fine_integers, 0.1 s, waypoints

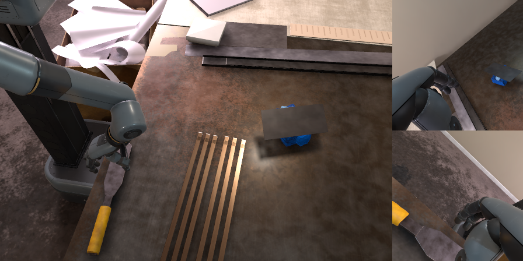R 366 -396 81, 9 2 -100, -99 -8 -9, 75, tips 17 1 123, 28 92 125, 6 92 124, -17 92 121. L 549 63 504, 0 0 -100, -100 0 0, 96, tips 17 13 122, 29 -106 123, 6 -107 125, -18 -107 121. Camera 687 -806 868, -10 59 -80, 99 17 -1
36560,-39613,8141,-22523,20778,-760,7475,1672,103,12339,2773,9230,12454,560,9226,12432,-1666,9235,12130,54927,6350,50361,-22222,22204,-15,9600,1685,1263,12196,2906,-10597,12349,560,-10689,12459,-1799,-10703,12099

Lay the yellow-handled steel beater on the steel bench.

36159,-39944,5202,-22986,21390,-50,7511,1684,59,12326,2816,9264,12446,560,9239,12433,-1658,9249,12130,55033,6353,50290,-22230,22210,-1,9600,1685,1263,12196,2906,-10597,12349,560,-10689,12459,-1799,-10703,12098
